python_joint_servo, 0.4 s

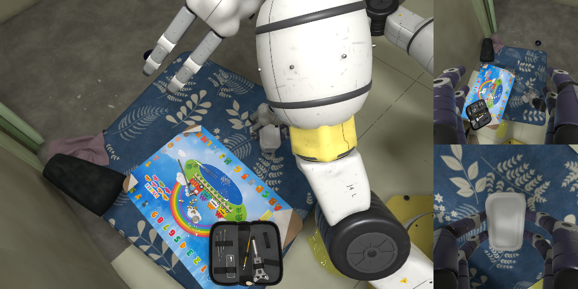R joints 104 46 -95 104 -105 79 41, 797 -323 177, 9 -3 -100, -94 -34 -8, 90, tips 29 -57 234, 29 59 234, -29 58 234, -29 -58 234. L joints 142 -10 -45 40 52 -109 123, 946 -46 974, 57 -8 -82, -16 -99 -1, 202, tips 29 117 235, 29 -117 235, -29 -117 235, -29 117 235. Torso joints 48. Camera 683 406 1454, 23 -41 -88, -94 -33 -9
right.servo_j([1.823, 0.796, -1.652, 1.814, -1.824, 1.386, 0.708])
right.gripper.move(0.090)
right.move_thumb(0.029, -0.057, 0.234)
right.move_index(0.029, 0.059, 0.234)
right.move_middle(-0.029, 0.058, 0.234)
right.move_ring(-0.029, -0.058, 0.234)
left.servo_j([2.477, -0.176, -0.789, 0.701, 0.907, -1.906, 2.141])
left.gripper.move(0.202)
left.move_thumb(0.029, 0.117, 0.235)
left.move_index(0.029, -0.117, 0.235)
left.move_middle(-0.029, -0.117, 0.235)
left.move_ring(-0.029, 0.117, 0.235)
torso.move(0.048)

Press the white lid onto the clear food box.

right.servo_j([1.801, 0.818, -1.633, 1.790, -1.782, 1.345, 0.656])
right.gripper.move(0.076)
right.move_thumb(0.029, -0.029, 0.228)
right.move_index(0.029, 0.017, 0.224)
right.move_middle(-0.029, 0.016, 0.224)
right.move_ring(-0.029, -0.017, 0.224)
left.servo_j([2.478, -0.177, -0.789, 0.699, 0.907, -1.906, 2.140])
